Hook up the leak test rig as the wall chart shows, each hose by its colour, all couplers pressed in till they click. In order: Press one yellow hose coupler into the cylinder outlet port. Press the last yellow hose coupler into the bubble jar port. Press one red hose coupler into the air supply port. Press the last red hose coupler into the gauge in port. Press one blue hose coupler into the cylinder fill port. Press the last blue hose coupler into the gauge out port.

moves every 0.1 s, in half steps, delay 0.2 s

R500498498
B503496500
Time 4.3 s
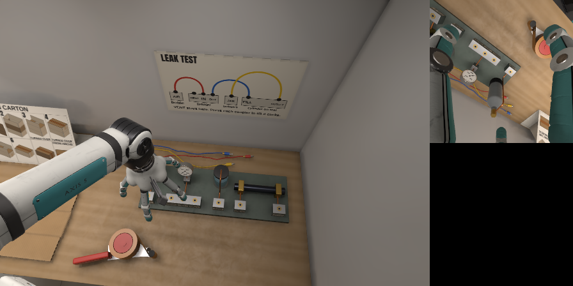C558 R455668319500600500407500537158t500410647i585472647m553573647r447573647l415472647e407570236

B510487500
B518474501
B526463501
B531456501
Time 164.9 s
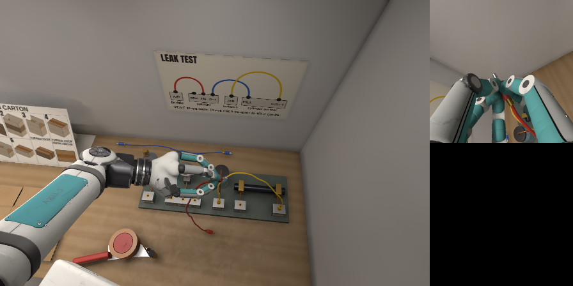C558 R496638311592539506461591510013t500488646i508498643m513510647r487510647l492498644e435560220

R485526503514508523500
R485524503514510521500
R485522503514510521500
R485520503516510522500
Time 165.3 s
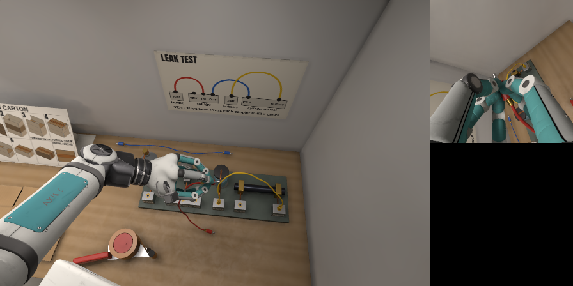C558 R491645312583555507445580524013t500488646i508498643m513510647r487510647l492498644e435560219

R487516502517512520500
R487514502515514519500
R490514500515514519500
R492514500515514519500
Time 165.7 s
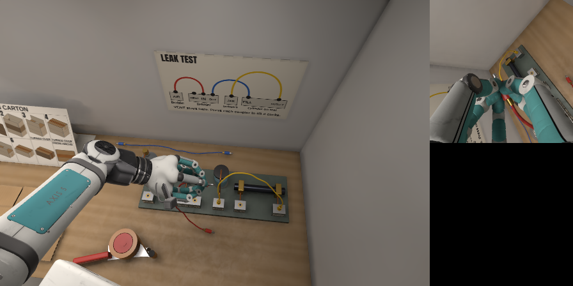C558 R487650313575565508437568538013t500488646i508498643m513510647r487510647l492498644e434560219

R492514500515514517500
R492514500515514517500
R492512500515516517500
R492512500515516517500
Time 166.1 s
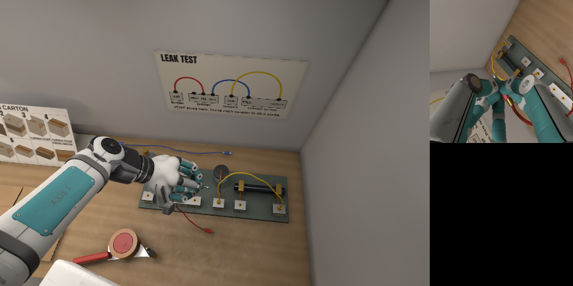C558 R485653314568573508434556550013t500488646i508498643m513510647r487510647l492498644e434560219

R494512501515516517500
R496510499513516517500
R494510499513518517500
R492510500513518517500
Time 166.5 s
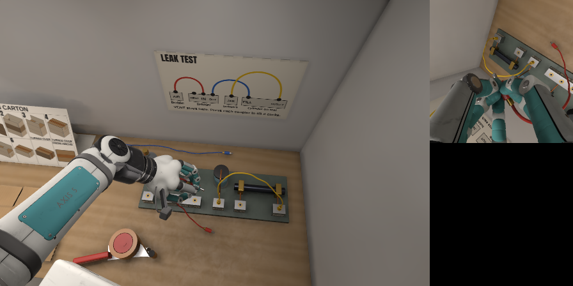C558 R483656314559580509435542563013t500488646i508498643m513510647r487510647l492498644e434560218

R492510500515518517500
R494510501513518515500
R494510501513518515500
R494510501513518517500
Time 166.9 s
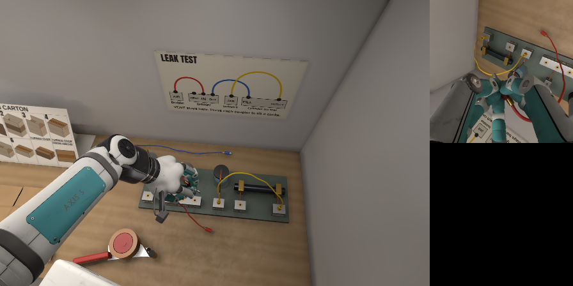C558 R480659314549586510441525577013t500488646i508498643m513510647r487510647l492498644e433560218

R494510501513518517500
R494510501511520514500
R494512501511520514500
R493512503511520516500
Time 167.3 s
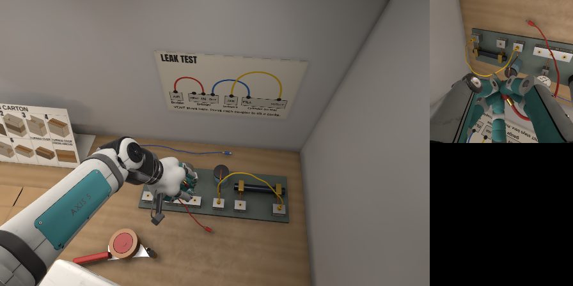C558 R478662315541590512450511586013t500488646i508498643m513510647r487510647l492498644e433560218

R494512501511520516500
R494510501511520516500
R491510502511520514500
R493512503511520514500
